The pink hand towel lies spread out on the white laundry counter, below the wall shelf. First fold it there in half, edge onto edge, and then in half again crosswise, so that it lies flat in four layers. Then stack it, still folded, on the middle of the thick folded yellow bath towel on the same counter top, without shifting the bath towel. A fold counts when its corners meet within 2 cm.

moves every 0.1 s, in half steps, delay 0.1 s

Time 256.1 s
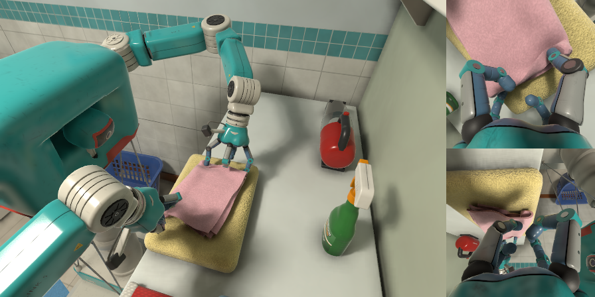C542 R466614326515586548452464580014t500495620i519500591m500523623r481500591e410587249 L504626370482590462405493529090t500559623i519500591m500455623r480500590e496563460

R497498500
R500500500501500499500
R510504501513500495500
R519510504524500492500
R523512505527500489500
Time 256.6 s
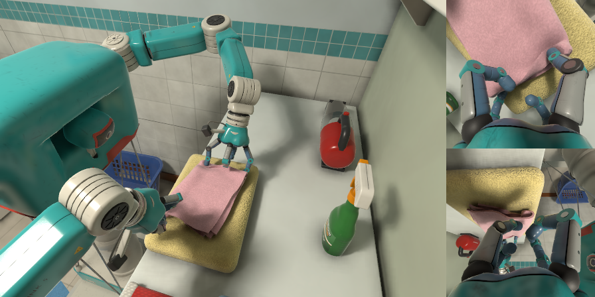C542 R467615326517584551452462579014t500495620i519500591m500523623r481500591e409588248 L504626370482590461405493529090t500559623i519500591m500455623r480500590e496563460

R524512506527500489500
R523512505528500491500e480538501
R521512504528500491500
R514506502517500494500
hold
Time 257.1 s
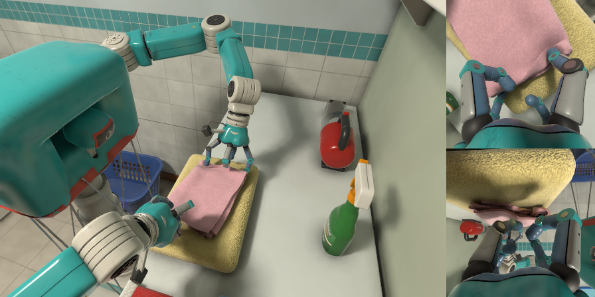C542 R474618327523566571448447567014t500495620i519500591m500523623r481500591e404599248 L504625370482590462405493529090t500559623i519500591m500455623r480500590e496563460

hold
hold
Rt500489502m500508500
Rm500512502
Rt500489501m500514503
Rt500489501m500514502
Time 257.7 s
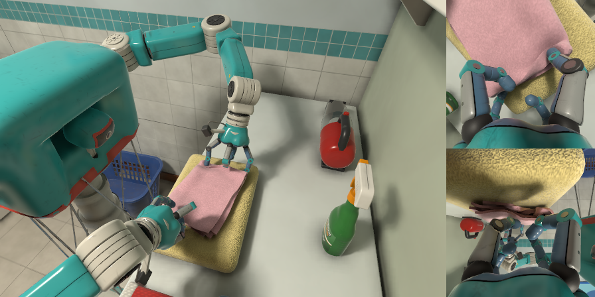C542 R475619328524565573447446566027t500488622i519500591m500528624r481500591e404600249 L504626370482590462405493529090t500559623i519500591m500455623r480500590e496563460

Rt500490500m500515501
Rt500494499m500515500
Rt500499498m500515499
Rt500502498m500515498
Rm500515498
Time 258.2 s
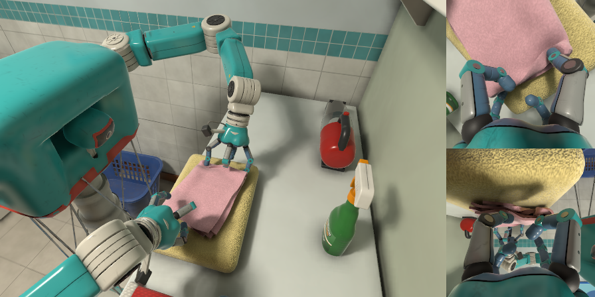C542 R475619328524565572447446566059t500477621i519500591m500550626r481500591e404600249 L504626370482590462405493529090t500559623i519500591m500455623r480500590e496563460

Rt500500499m500512498
Rt500499500m500510498
Rt500498501m500508498
R499498501499500499500m500506499
R503496500487496496500t500498502m500505499
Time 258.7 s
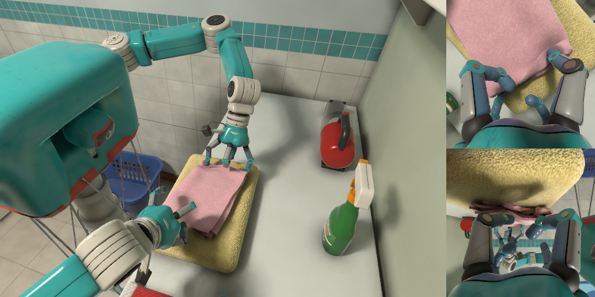C542 R475619328524565572447446566076t500477620i519500591m500567623r481500591e404600249 L504626370482590462405493529090t500559623i519500591m500455623r480500590e496563460

R507494498474490495500t500497502m500505499
R510496498469488495500t500497502m500505499
R511496500467488494500m500505499
R510494498467488494500m500504499
R508494500466488495500m500503499
